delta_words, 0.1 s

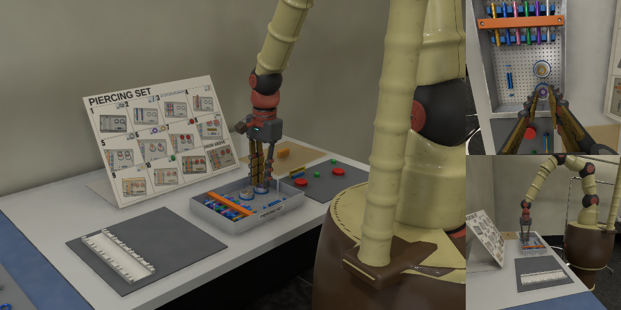R 88 567 1234, 0 100 1, -67 0 74, 24. Base. Camera 605, 1 37 93, 100 -2 0

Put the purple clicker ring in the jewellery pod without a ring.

R right 0 tipaway 0
